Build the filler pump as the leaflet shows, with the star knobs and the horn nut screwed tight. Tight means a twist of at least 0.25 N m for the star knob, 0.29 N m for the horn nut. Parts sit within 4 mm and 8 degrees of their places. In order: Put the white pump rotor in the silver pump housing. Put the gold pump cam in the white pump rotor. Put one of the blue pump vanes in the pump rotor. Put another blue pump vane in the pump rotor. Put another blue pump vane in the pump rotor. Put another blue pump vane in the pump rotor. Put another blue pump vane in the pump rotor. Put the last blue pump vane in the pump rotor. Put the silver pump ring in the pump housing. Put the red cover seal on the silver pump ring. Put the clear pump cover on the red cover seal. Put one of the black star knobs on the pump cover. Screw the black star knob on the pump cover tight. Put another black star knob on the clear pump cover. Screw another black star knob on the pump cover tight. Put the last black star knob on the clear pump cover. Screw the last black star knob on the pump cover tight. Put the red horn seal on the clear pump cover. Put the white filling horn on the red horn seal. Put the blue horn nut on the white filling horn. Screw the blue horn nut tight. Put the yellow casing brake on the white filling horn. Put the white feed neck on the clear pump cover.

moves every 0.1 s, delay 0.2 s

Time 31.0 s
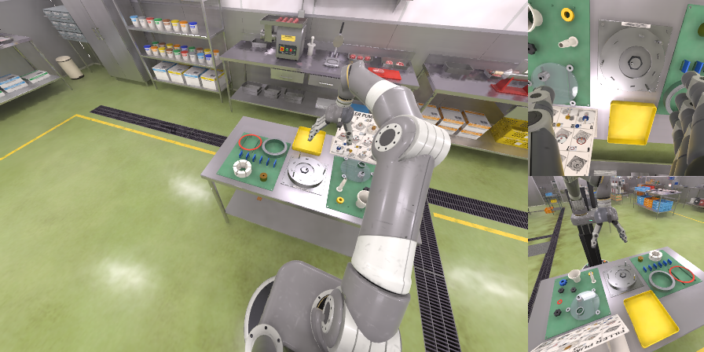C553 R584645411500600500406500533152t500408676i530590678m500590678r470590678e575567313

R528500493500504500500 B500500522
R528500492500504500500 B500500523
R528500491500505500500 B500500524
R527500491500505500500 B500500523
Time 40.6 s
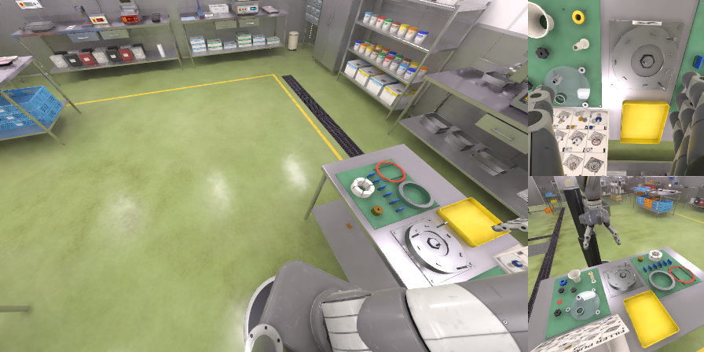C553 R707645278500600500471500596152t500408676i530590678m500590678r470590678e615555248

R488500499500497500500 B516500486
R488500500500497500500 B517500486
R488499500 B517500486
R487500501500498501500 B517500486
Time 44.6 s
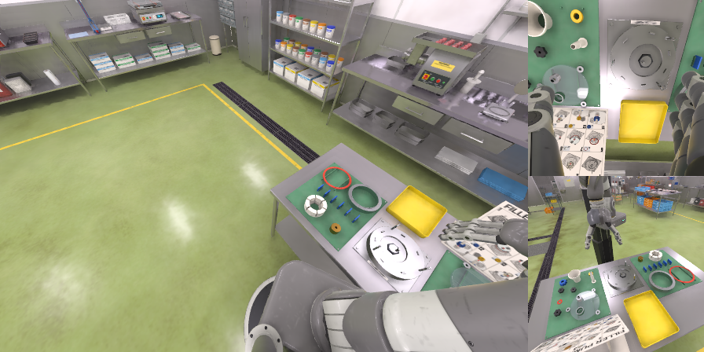C553 R665645277500600500441501581152t500408676i530590678m500590678r470590678e583532243

R496500504500498500500 B500500499
R496499504 B500500497
R498499503 B500500494
R499500503500499500500 B500500492
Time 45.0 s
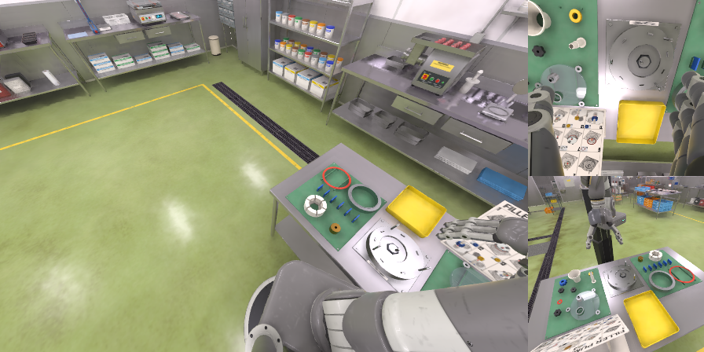C553 R664645279500600500440501580152t500408676i530590678m500590678r470590678e582532243

R499500504 B500500490
R497500506500499501500 B500500489
R496500508500498500500 B500500487
R496500509500497500500 B500500485
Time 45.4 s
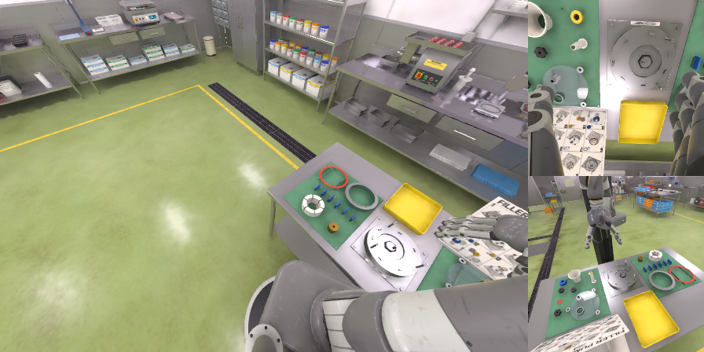C553 R663645281500600500439500579152t500408676i530590678m500590678r470590678e582532244

R495500510 B500500483
R494500512500497500500 B500500481
R493500513500496500500 B500500480
R492499514500497500500 B500500479
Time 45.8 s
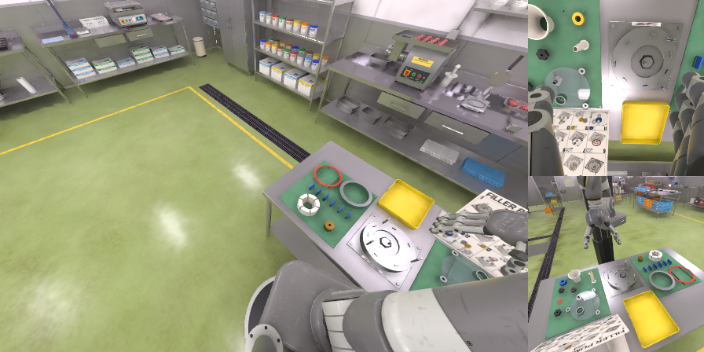C553 R661645286500600499435500576152t500408676i530590678m500590678r470590678e582532245

R491500515500497500500 B500500479
R490500516501496500500 B500500478
R490500517501496500500 B500500477
R490500517500496500500 B500500476
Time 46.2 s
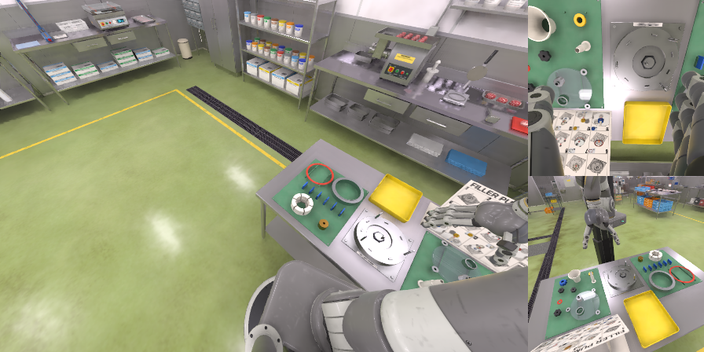C553 R657645292500600500431500573152t500408676i530590678m500590678r470590678e581532246

R489500517500495500500 B500500476
R488500517500495500500 B500500477
R487500518500495500500 B500500477
R487500518500496500500 B500500477
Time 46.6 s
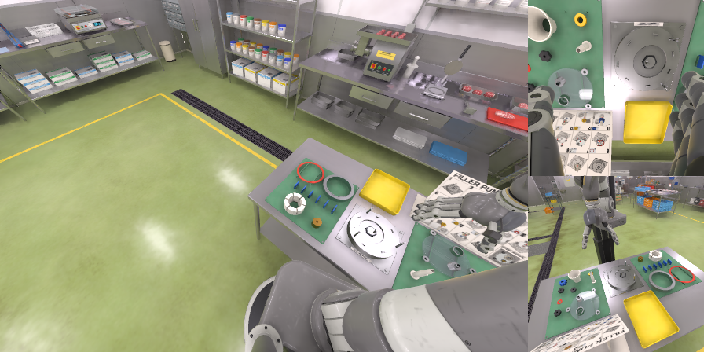C553 R652645300500600500426500568152t500408676i530590678m500590678r470590678e580532248

R488500516500496500500e502499501 B500500478
R488500516500495500500 B500500478
R488500515500496501500 B500500479
R487500515500496501500 B500500481
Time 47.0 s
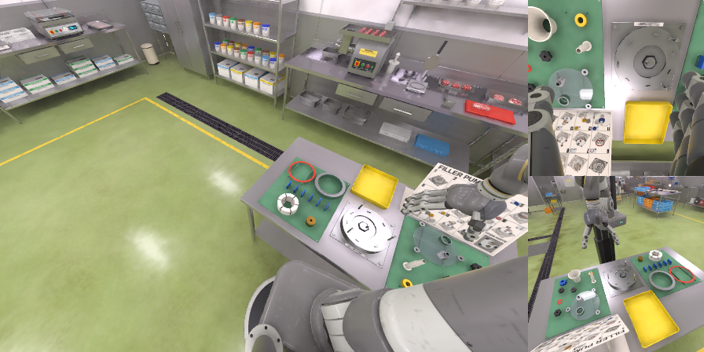C553 R647646307501600500422501562152t500408676i530590678m500590678r470590678e580532249

R487500515500496500500 B501500483
R488500514500496500500 B501500484
R490499512501496500500 B500500485
R490500510501497500500 B499500486
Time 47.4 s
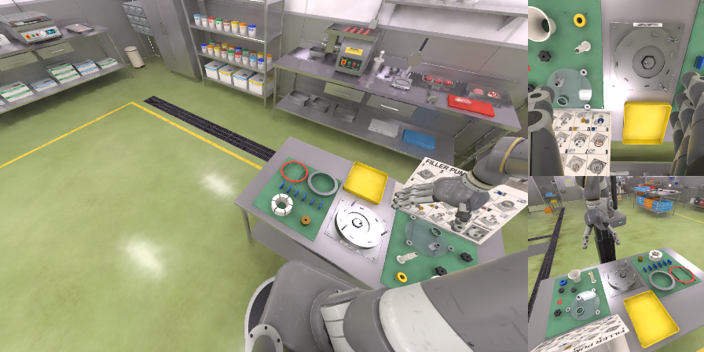C553 R641646314500600499418500558152t500408676i530590678m500590678r470590678e580532251

R490500509500498500500 B500500489
R492499509500498500500 B500500491
R493500509500497500500 B500500493
R494500506 B500500495
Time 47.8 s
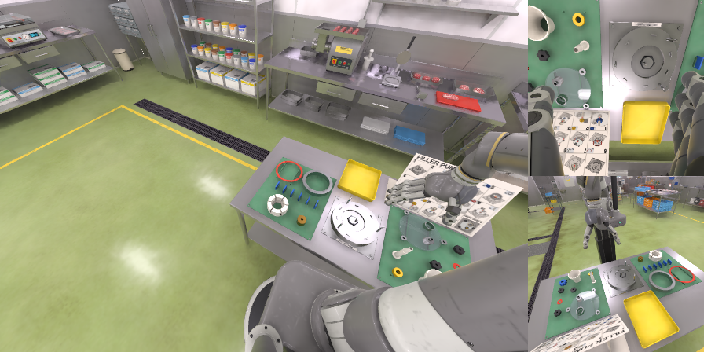C553 R637646318500600500416500554152t500408676i530590678m500590678r470590678e579532252

R495500504500499500500 B500500497
R496500504500499500500
R497500503
R497500502500499500500
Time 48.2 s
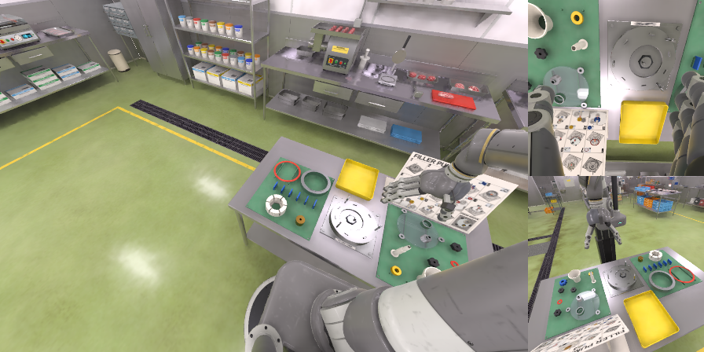C553 R635646321500600500415500552152t500408676i530590678m500590678r470590678e579532253

hold
hold
hold
R507504504501500500500
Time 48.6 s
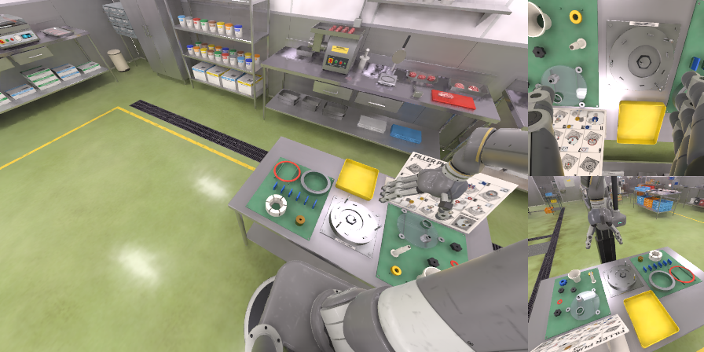C553 R634646321500600500414500551152t500408676i530590678m500590678r470590678e578532253

R514509508502500499500
R521514510502500498500
R525517511503501498500
R529519514504501498500
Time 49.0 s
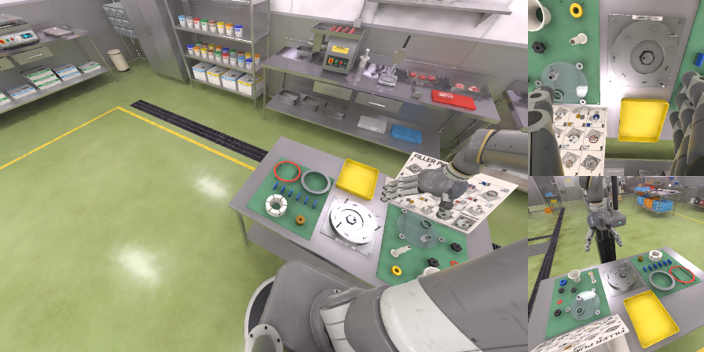C553 R640650324502600502414501551152t500408676i530590678m500590678r470590678e584534255

R533520516504500497500
R534521518505500497500
R534521518505501497500
R534521517505501497500
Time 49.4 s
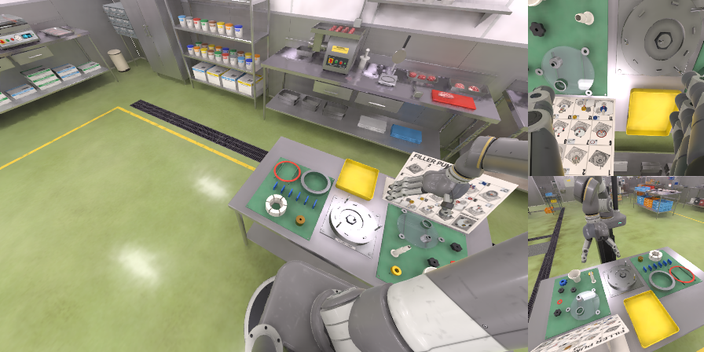C553 R652657330504600506415500552152t500408676i530590678m500590678r470590678e593539258

R535521517505501496500
R535521517505501496500
R534520517505500497500
R534521517505500497500
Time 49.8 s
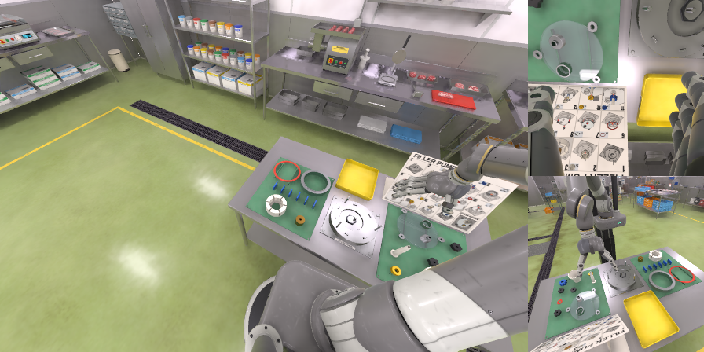C553 R669668339509599513415500553152t500408676i530590678m500590678r470590678e607551264

R535522517505501496500
R534522516505501496500
R533521516505500497500
R533521517505500497500
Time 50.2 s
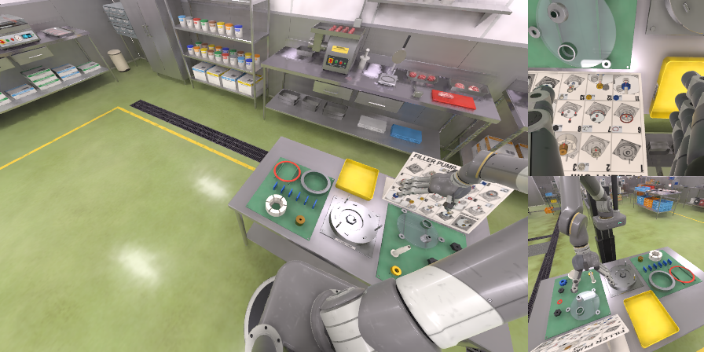C553 R683676345512597519416500554152t500408676i530590678m500590678r470590678e615559267

R533521518505501496500
R530520518504501496500
R527517516504501497500
R523513512
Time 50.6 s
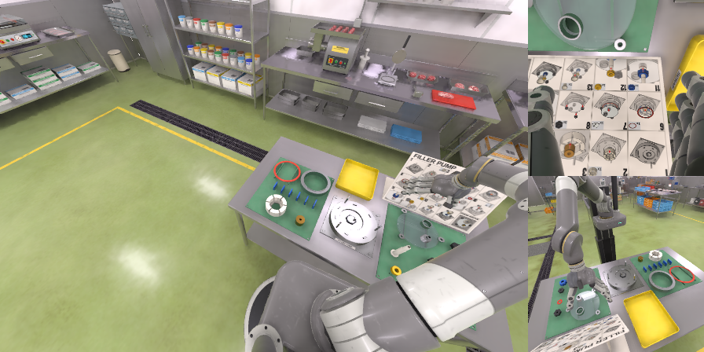C553 R697686353516596525416500555152t500408676i530590678m500590678r470590678e623573272

R518510508503500498500
R510505504
hold
R500499500
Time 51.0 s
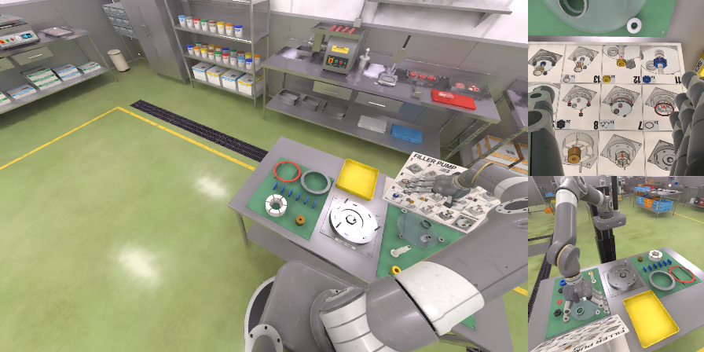C553 R706691358518594528416500555152t500408676i530590678m500590678r470590678e628585275

hold
R501500500
R506499496500502500500
R513498491500504500500
R520498487500506500500
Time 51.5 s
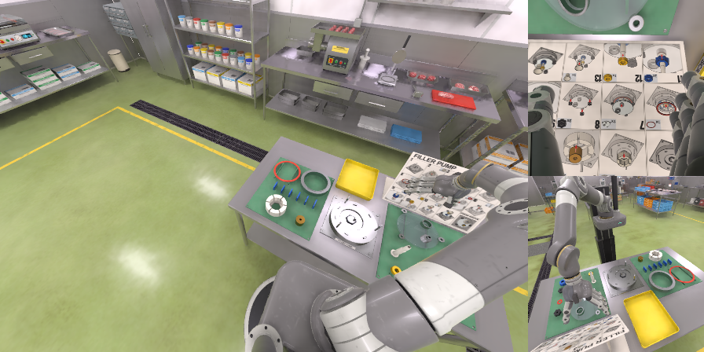C553 R707691358519594528417500555152t500408676i530590678m500590678r470590678e629586275

R526498484500507500500
R530498483500508500500
R533499481500509500500
R535500480500510499500
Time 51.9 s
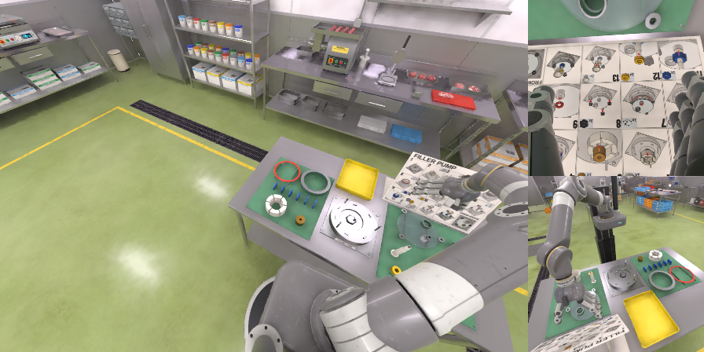C553 R717690351521594526422500563152t500408676i530590678m500590678r470590678e631590274

R535500479500510499500
R531499481500509500500
R527499483500508500500
R522500487500506499500
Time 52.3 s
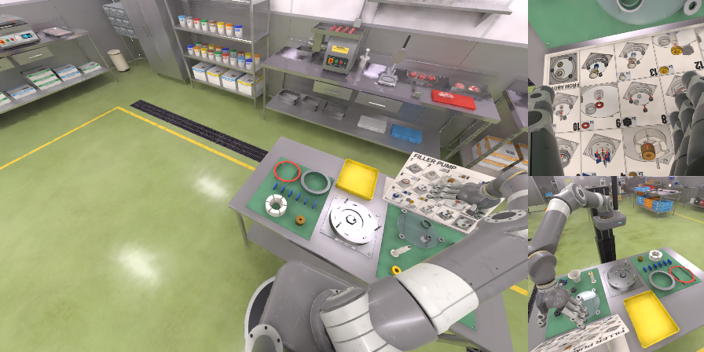C553 R732690342525594523432500574152t500408676i530590678m500590678r470590678e634601275

R517500490500504499500
R509499494
hold
hold
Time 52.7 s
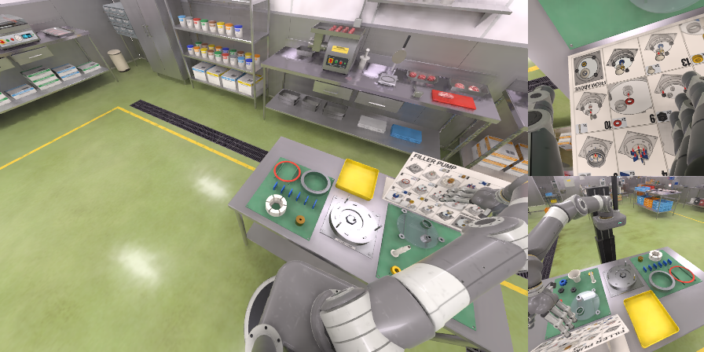C553 R740690337526594521439499579152t500408676i530590678m500590678r470590678e635609276

hold
R496496496499500501500
R492490490498500502500
R488483484497500503500
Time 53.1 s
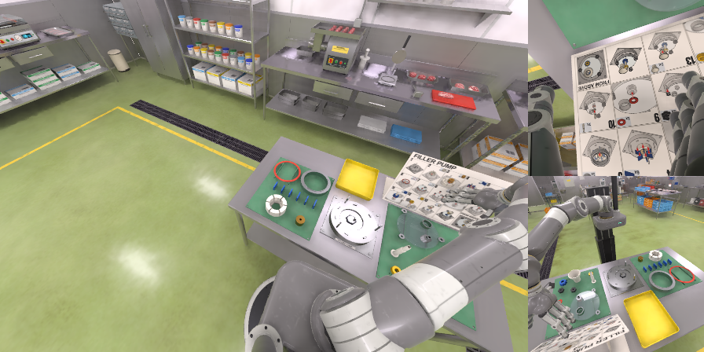C553 R740690336527594521439500579152t500408676i530590678m500590678r470590678e635607275

R484480481496499505500
R481477478495499506500
R478475475495499506500
R477475474495499506500
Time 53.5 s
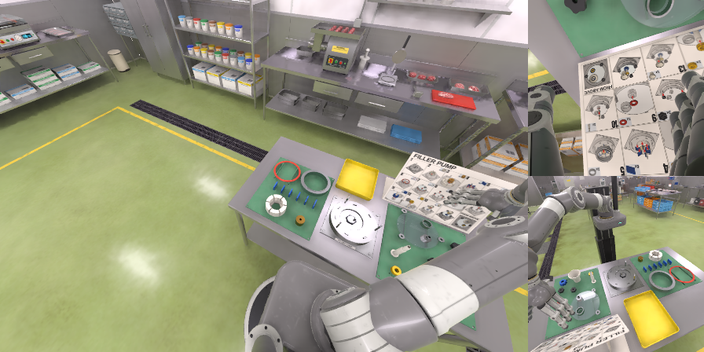C553 R734682329522596517438500578152t500408676i530590678m500590678r470590678e634594270

R476476475495499507500
R475481476495498507500
R473485476495498506500
R469488476495498506500e489473485
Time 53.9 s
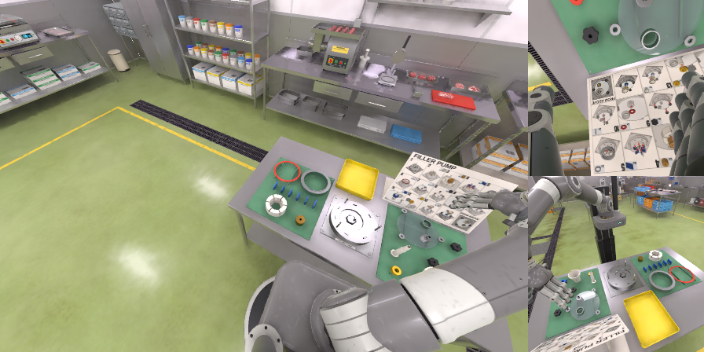C553 R724672318513599510436501577152t500408676i530590678m500590678r470590678e629578264

R466489476495498506500
R465492477495498506500
R465493478495498506500
R465494478496498506500
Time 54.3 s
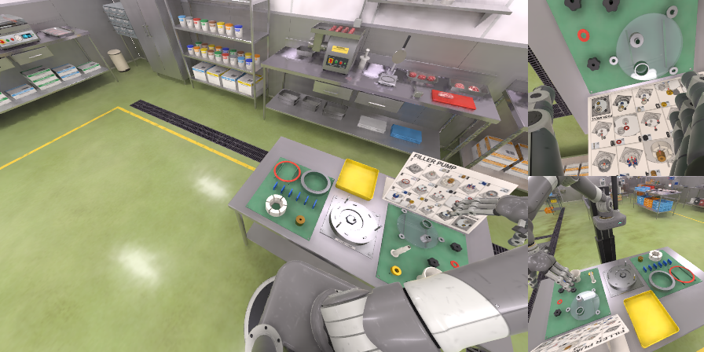C553 R710667307506600504434501575152t500408676i530590678m500590678r470590678e623565258

R466495478496498506500
R468494480496498505500
R471493482496498505500
R477495485496498504500
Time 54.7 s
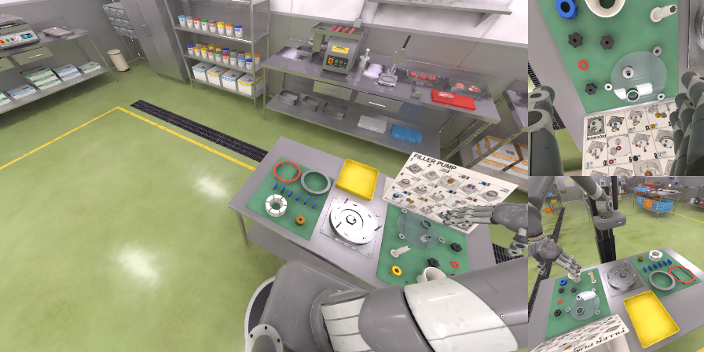C553 R695664298499600498431500573152t500408676i530590678m500590678r470590678e615555254

R484497489497499503500
R491499495
hold
R500500500
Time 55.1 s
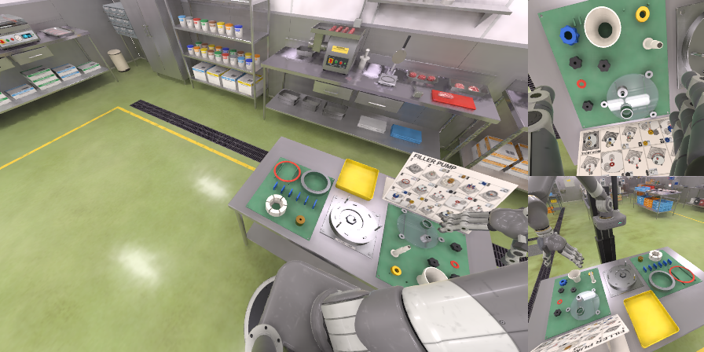C553 R686662292495600494430501571152t500408676i530590678m500590678r470590678e611551252

hold
R499500501
R493502504500497501500
R486504508499494501500
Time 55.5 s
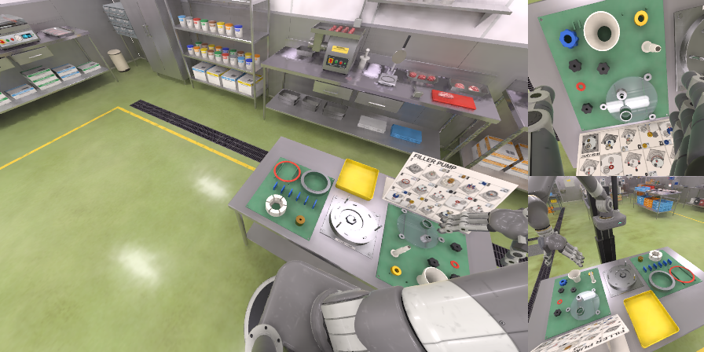C553 R686662292494600494430500571152t500408676i530590678m500590678r470590678e611551252

R479505513499491500500
R474506517499489500500
R469507519499487500500
R467508520499486500500
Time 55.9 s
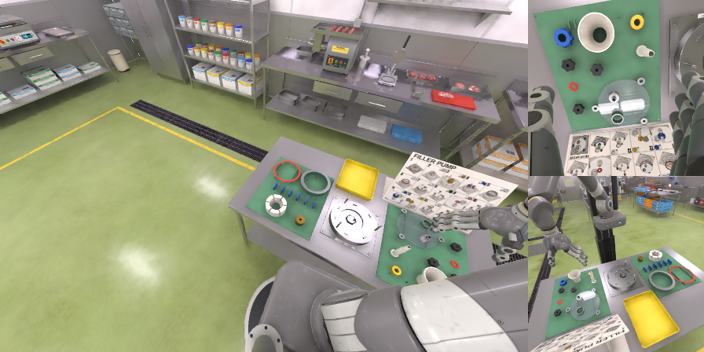C553 R679664296494600492423501563152t500408676i530590678m500590678r470590678e609549254

R466508521498486501500
R466507522498486501500
R466509522499485501500
R466510521499485501500
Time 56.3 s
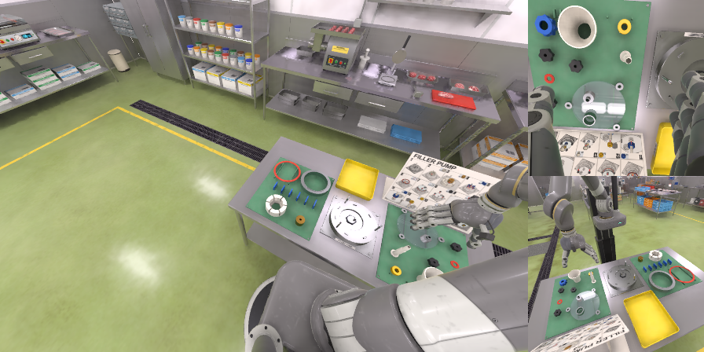C553 R665668305496599489411501546152t500408676i530590678m500590678r470590678e604546258

R466509521499486500500
R465509522499486500500
R465509522499485501500
R466509521499485501500
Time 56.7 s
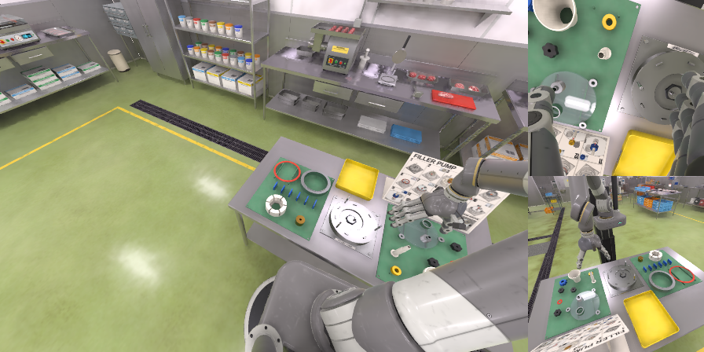C553 R650672315498599486403502524152t500408676i530590678m500590678r470590678e600545263

R467509522499486501500
R467509523499486501500
R469508520498487500500e498504512
R472507516499488500500
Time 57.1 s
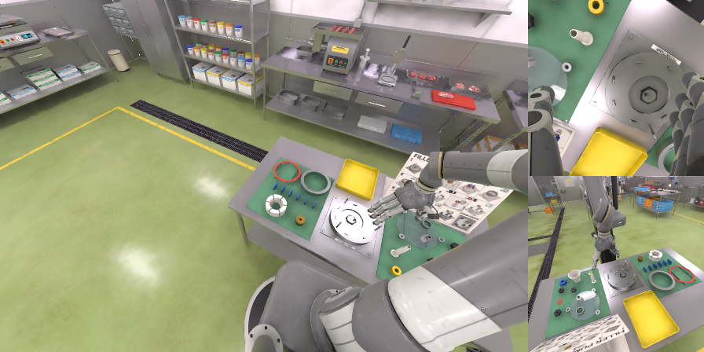C553 R635676325501599484400501502152t500408676i530590678m500590678r470590678e598546269

R478506511500491501500
R484505508500493501500
R492502505
R497500502500499500500
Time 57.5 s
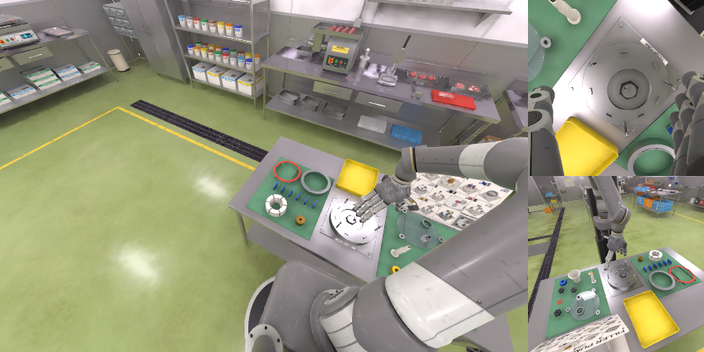C553 R624679332503599483401501486152t500408676i530590678m500590678r470590678e597546273

R500500500
hold
hold
hold
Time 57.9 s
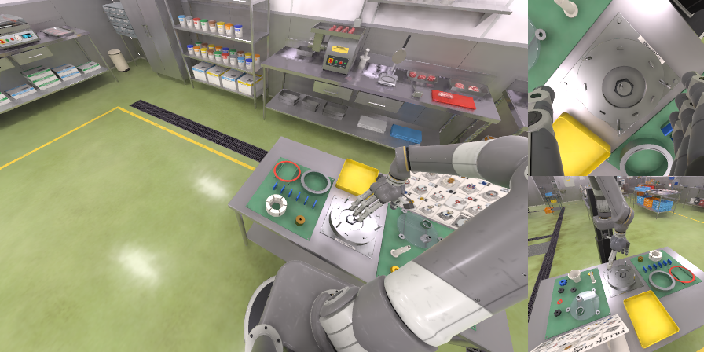C553 R622679333503598483401501483152t500408676i530590678m500590678r470590678e597547273

R492499502500502500500
R483499504500503500500
R474499507500505500500
R468499508500506500500
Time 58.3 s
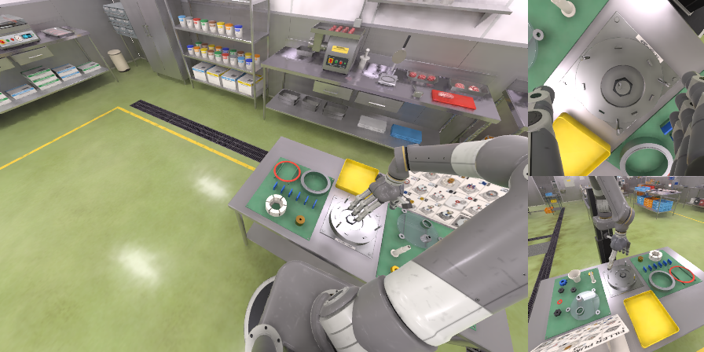C553 R619679334503599483401501486152t500408676i530590678m500590678r470590678e595546274

R463498510500507500500
R458498512501508500500
R457498512501508500500
R457497511500508500500
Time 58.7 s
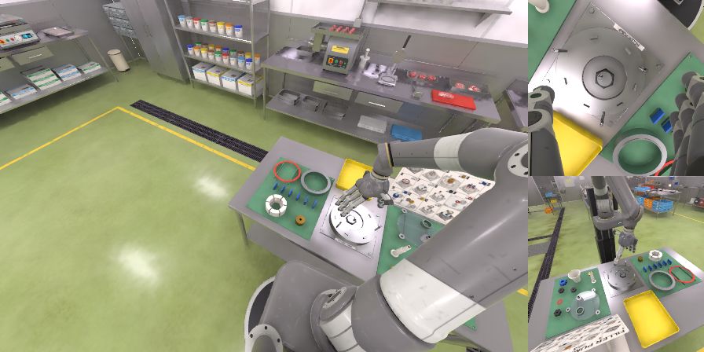C553 R603679338501599483400501497152t500408676i530590678m500590678r470590678e590544277

R457497511500508501500
R457497512501508501500
R456497512501509501500
R457497511500508500500
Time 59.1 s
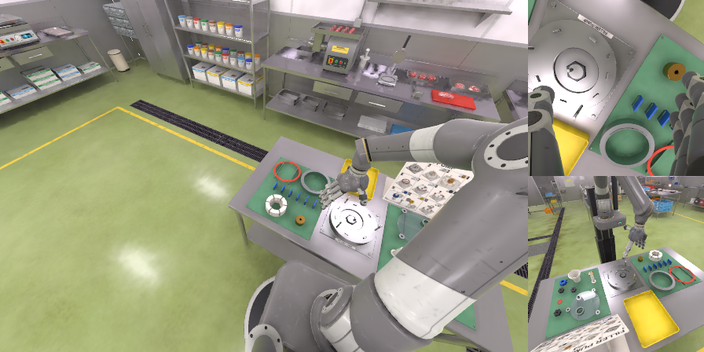C553 R584678343499599484400501509152t500408676i530590678m500590678r470590678e583543281

R458497511500508500500
R459497512501508501500
R460497512501508501500
R460498511501508500500
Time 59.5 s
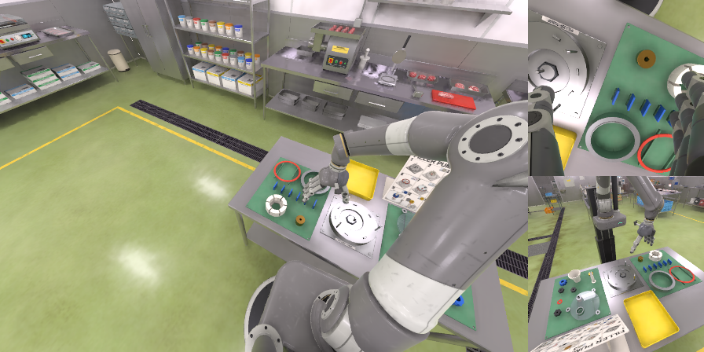C553 R567676348498599485402501521152t500408676i530590678m500590678r470590678e578543284

R458498512501508500500
R458498512501508501500
R462498511500508501500
R467498509500507500500
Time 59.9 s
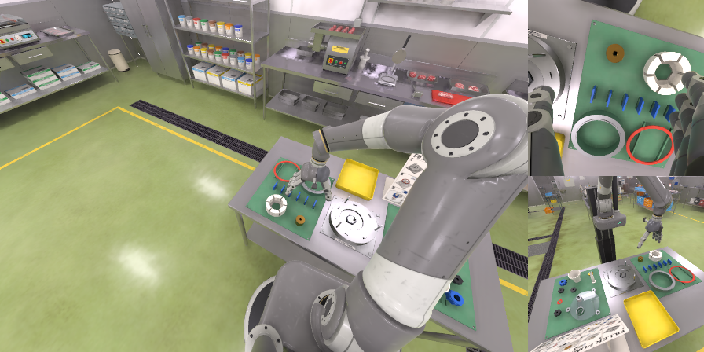C553 R549675353496599486406501533152t500408676i530590678m500590678r470590678e572543289

R473498508501505500500
R479499506501503501500
R490499503
hold
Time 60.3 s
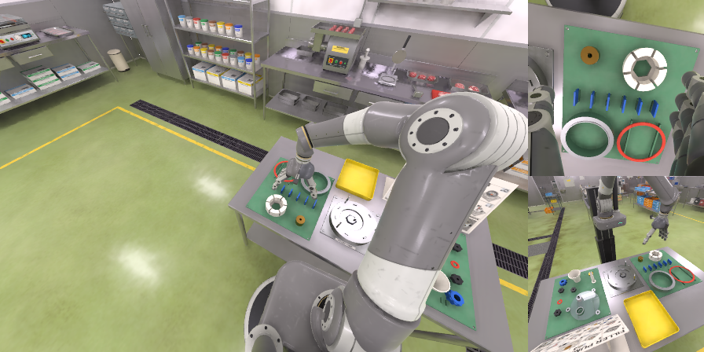C553 R534675357495599487409501542152t500408676i530590678m500590678r470590678e566545294

hold
hold
R495507501501502499500t500504500i500496500m500496500r500496500
R490516502502503499500t500505500i500495500m500495500r500495500
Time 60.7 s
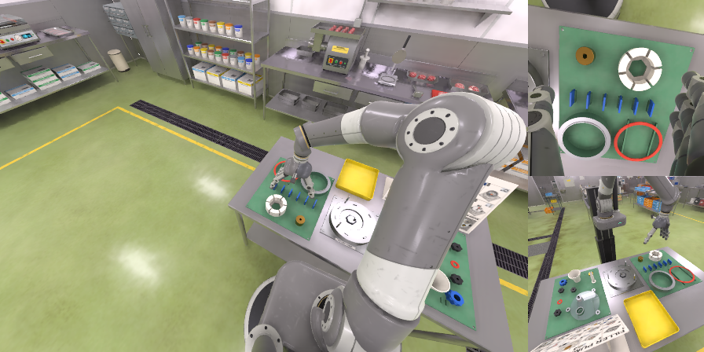C553 R533674358494599487409500542152t500408676i530590678m500590678r470590678e566545294

R487525503503503499500i500496500m500496500r500496500
R485530503504503498500t500504500i500497500m500497500r500497500
R482534504504504498500t500505502i500498501m500498501r500498501
R480536505505505498500t500501500i500499500m500499500r500499500
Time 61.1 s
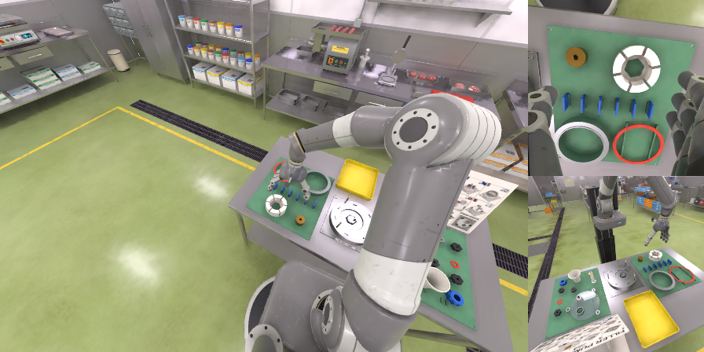C553 R528685359496600491412501547148t500413676i530584678m500584679r470584679e562549300

R480535506505505498500t500504501i500498500m500498500r500498500
R481531505505504498500t500511502i500494501m500494501r500494501
R485524504504503498500t500501500i500501500m500501500r500501500
R490517503503502498500t500505501i500498501m500498501r500498501
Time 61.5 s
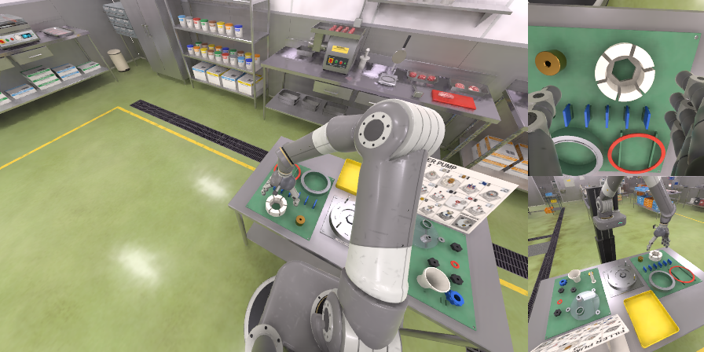C553 R520700361499600497416500554139t500419678i530581679m500581679r470581679e554556309

R495509501t500494498i500503499m500503499r500503499
R498503500
Ri500502499m500502499r500502499
hold
